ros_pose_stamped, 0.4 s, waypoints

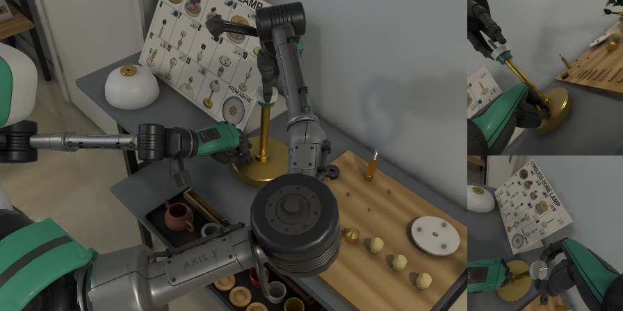R 610 -112 209, 0 0 -100, 85 53 -1, 40, tips 15 17 125, 24 72 126, 6 72 126, -10 43 56, -22 42 51. L 565 -94 21, 46 -24 -86, -76 40 -51, 0, tips 9 -54 119, 16 -58 127, 6 -44 70, -10 -42 61, -21 -40 56. Base. Camera -13 -540 770, 55 45 -71, 64 -77 1
right_pose: {position: {x: 0.6101, y: -0.1124, z: 0.2086}, orientation: {x: -0.487, y: -0.873, z: 0.003, w: 0.001}}
right_gripper: {position: 0.0402}
right_thumb: {thumb_x: 0.0146, thumb_y: 0.0171, thumb_z: 0.1247}
right_index: {index_x: 0.0240, index_y: 0.0725, index_z: 0.1260}
right_middle: {middle_x: 0.0061, middle_y: 0.0722, middle_z: 0.1260}
right_ring: {ring_x: -0.0103, ring_y: 0.0429, ring_z: 0.0565}
right_little: {little_x: -0.0218, little_y: 0.0417, little_z: 0.0511}
left_pose: {position: {x: 0.5646, y: -0.0937, z: 0.0206}, orientation: {x: -0.500, y: 0.824, z: -0.228, w: 0.138}}
left_gripper: {position: 0.0000}
left_thumb: {thumb_x: 0.0092, thumb_y: -0.0538, thumb_z: 0.1188}
left_index: {index_x: 0.0155, index_y: -0.0580, index_z: 0.1272}
left_middle: {middle_x: 0.0065, middle_y: -0.0444, middle_z: 0.0695}
left_ring: {ring_x: -0.0098, ring_y: -0.0415, ring_z: 0.0612}
left_little: {little_x: -0.0211, little_y: -0.0400, little_z: 0.0559}
base: {forward: 0.0000, left: 0.0000, turn_left: 0.000}

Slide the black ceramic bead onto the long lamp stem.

right_pose: {position: {x: 0.6308, y: -0.1495, z: 0.2138}, orientation: {x: -0.428, y: -0.904, z: 0.002, w: -0.002}}
right_gripper: {position: 0.0448}
right_thumb: {thumb_x: 0.0146, thumb_y: 0.0172, thumb_z: 0.1247}
right_index: {index_x: 0.0240, index_y: 0.0763, index_z: 0.1260}
right_middle: {middle_x: 0.0061, middle_y: 0.0772, middle_z: 0.1260}
right_ring: {ring_x: -0.0103, ring_y: 0.0409, ring_z: 0.0605}
right_little: {little_x: -0.0218, little_y: 0.0407, little_z: 0.0541}
left_pose: {position: {x: 0.5672, y: -0.0923, z: -0.0009}, orientation: {x: -0.505, y: 0.827, z: -0.212, w: 0.129}}
left_gripper: {position: 0.0004}
left_thumb: {thumb_x: 0.0155, thumb_y: -0.0477, thumb_z: 0.1224}
left_index: {index_x: 0.0180, index_y: -0.0417, index_z: 0.1222}
left_middle: {middle_x: 0.0065, middle_y: -0.0439, middle_z: 0.0693}
left_ring: {ring_x: -0.0100, ring_y: -0.0415, ring_z: 0.0607}
left_little: {little_x: -0.0207, little_y: -0.0400, little_z: 0.0561}
base: {forward: -0.0002, left: 0.0000, turn_left: 0.000}
